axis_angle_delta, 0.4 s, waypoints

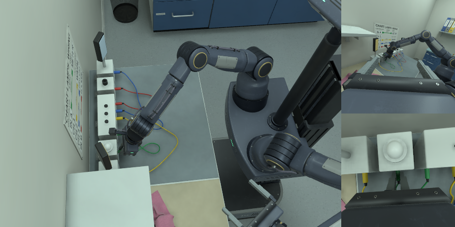R 648 51 42, 40 0 -92, 1 -100 0, 10. L 286 370 334, 58 -81 -7, -80 -58 12, 110. Base. Camera 570 619 1348, -10 -48 -87, -99 13 4

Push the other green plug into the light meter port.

right position: -0.1 0.0 0.0; rotation: 0.87 0.49 -0.02 0.5; gripper: 3.2
left position: 0.0 0.0 0.0; rotation: 0.61 -0.79 0.06 0.1
base: 0.0 0.0 0.0
